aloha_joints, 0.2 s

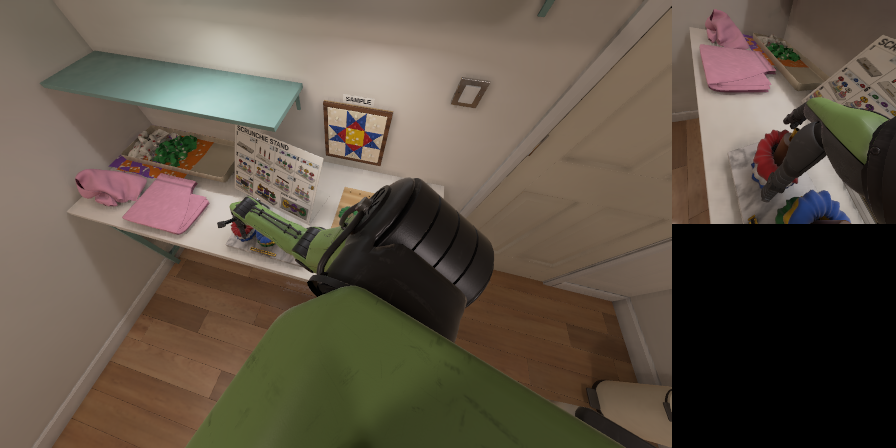R joints 24 7 55 -40 34, 633 -227 857, 13 23 -96, 87 -49 0, 96, tips 15 -12 123, 24 106 124, 7 106 125, -10 40 66. Torso joints 873. Base. Head -58 60. Camera 86 -57 1611, 26 -42 -87, -85 -53 0
[0.427, 0.119, 0.960, -0.704, 0.595, 1.00, 0.015, -0.012, 0.123, 0.024, 0.106, 0.124, 0.007, 0.106, 0.125, -0.010, 0.040, 0.066, 0.873, 0.000, 0.000, 0.000, -1.012, 1.049]

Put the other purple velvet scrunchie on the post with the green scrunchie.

[0.443, 0.119, 0.888, -0.647, 0.591, 1.00, 0.015, -0.012, 0.123, 0.024, 0.105, 0.125, 0.007, 0.106, 0.125, -0.010, 0.040, 0.066, 0.873, 0.000, 0.000, 0.000, -1.012, 1.049]
